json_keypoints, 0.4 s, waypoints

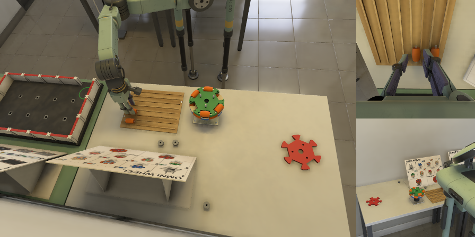R 713 -248 49, 0 0 -100, 100 1 0, 35. Base. Camera 1153 135 838, -45 -18 -88, -17 98 -12
{"arm": {"points": [713.8, -248.2, 169.0, 685.7, -248.3, 49.1, 741.1, -247.9, 48.9]}, "base": [0.0, 0.0, 0.000]}

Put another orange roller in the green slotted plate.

{"arm": {"points": [715.5, -248.8, 147.9, 687.6, -249.3, 28.0, 742.9, -248.8, 27.9]}}
